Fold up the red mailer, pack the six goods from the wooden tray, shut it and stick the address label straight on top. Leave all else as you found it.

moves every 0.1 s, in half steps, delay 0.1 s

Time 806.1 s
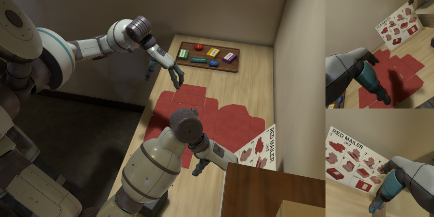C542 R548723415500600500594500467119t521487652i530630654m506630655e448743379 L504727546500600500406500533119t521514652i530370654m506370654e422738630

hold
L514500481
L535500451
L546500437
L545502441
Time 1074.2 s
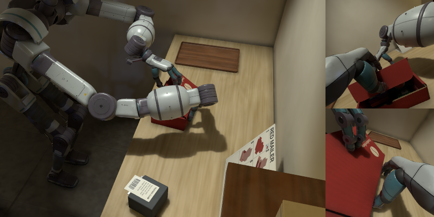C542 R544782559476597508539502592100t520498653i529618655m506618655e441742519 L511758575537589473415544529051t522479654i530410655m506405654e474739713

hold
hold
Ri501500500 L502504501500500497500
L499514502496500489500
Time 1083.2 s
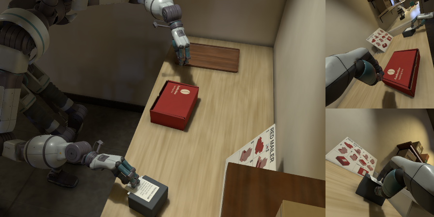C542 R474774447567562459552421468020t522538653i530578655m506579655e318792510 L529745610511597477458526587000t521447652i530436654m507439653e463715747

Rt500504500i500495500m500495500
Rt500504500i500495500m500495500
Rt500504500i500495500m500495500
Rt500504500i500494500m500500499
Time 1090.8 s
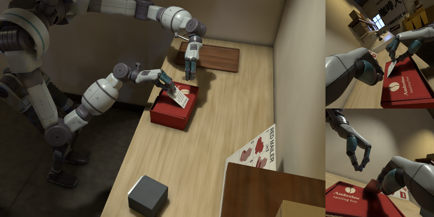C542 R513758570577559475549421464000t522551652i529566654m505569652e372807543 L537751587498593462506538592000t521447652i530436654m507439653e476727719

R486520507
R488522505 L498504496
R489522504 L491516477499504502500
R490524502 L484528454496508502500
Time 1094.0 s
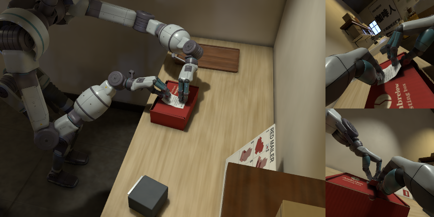C542 R509767570578559480552421468000t521550652i529566654m506569653e362807537 L529769568493590458515543589000t521445651i530435655m506438653e476740704

L501528498
Rt500505498
hold
hold
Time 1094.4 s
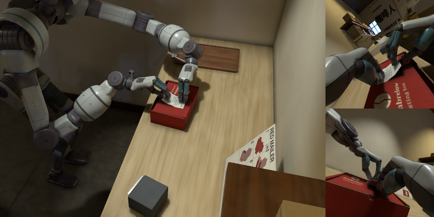C542 R508767570578559480552421468000t521550652i530566654m506569653e362807537 L529769568493590457515543589000t521444651i530434655m506438653e476740704

Rt500502500i500498500m500499500
Rt500500501i500499500m500499500
Rt500499500i500501500m500501500
hold
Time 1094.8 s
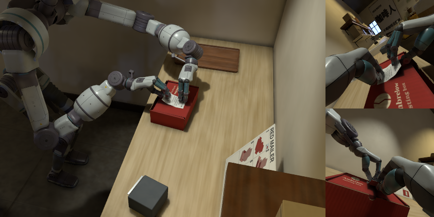C542 R508767570578559480552421468000t521549653i530566654m506569653e362807537 L529769568493590457515543589000t521444651i530434655m506438653e476740704

Rt500499500i500502500m500502500
Rt500498500i500502500m500502500
Rt500494500i500505500m500505500
Rt501492500i500507500m500505501
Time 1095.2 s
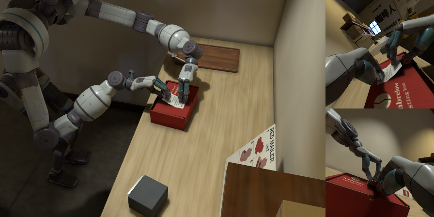C542 R508767570578559480552421468004t520546653i530569654m506572653e362807537 L529769568493590457515543589000t521444651i530434655m506438653e476740704

Rt501491500i500507500
Rt502493500
Rt502495501
Ri500501501
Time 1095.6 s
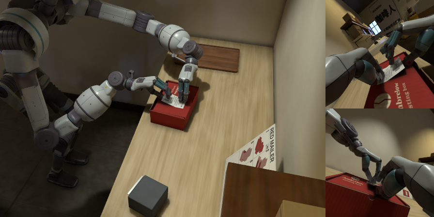C542 R509767570578559480552421468016t520539652i530575654m506576654e362807537 L529769568493590457515543589000t521444651i530434655m506438653e476740704

R495502503t502497501
R485502505
R475500510t502498501
R468498512502498501500
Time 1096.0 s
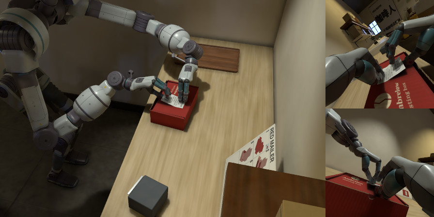C542 R506767571578559480552421468017t523539653i530576655m506576654e360807537 L529769568493590458515543589000t522443650i531433655m506438653e476740704

R461492506500496503500
R456484493499492507500t499498500e476488458
R458474469498486514500t499500500e487470412
R470466437494478522500t498502500e500442365
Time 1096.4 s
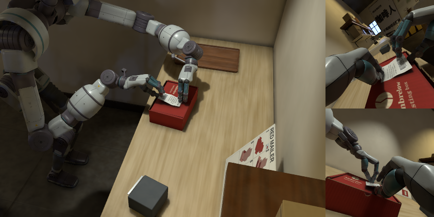C542 R497764569576562484557423471019t523537654i530576655m506576654e355805528 L529770568493590457515543589000t521442650i531433656m506438653e476741704

R477458419492472528500e497434363
R478454415494468529500t499502500e490436386 Lt503486494
R476454418494468529500e487440404
R477454419493470526500e492440414
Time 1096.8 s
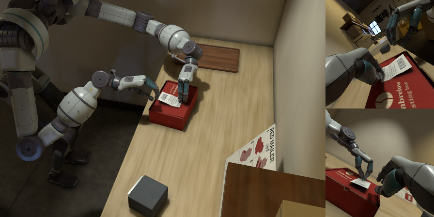C542 R492755553565576495575435490016t521539654i530576655m506576654e354791504 L529770568493590457515543589000t521442650i531433656m506438653e476741704

R481462433494474522500e496438419
R490480462497486513500e498458451
Re500484482
hold
